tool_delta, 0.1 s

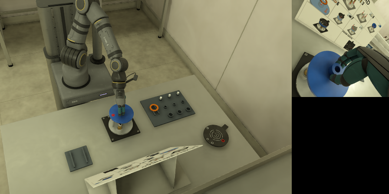R -2 964 752, 2 100 -1, 6 -1 -100, 23, tips 13 21 104, 20 58 105, 6 56 105. Base. Camera 1085, 9 75 66, 99 -12 0

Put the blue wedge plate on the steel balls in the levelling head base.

R500500509500500500485t502512497i499493498m500495498 B500500500
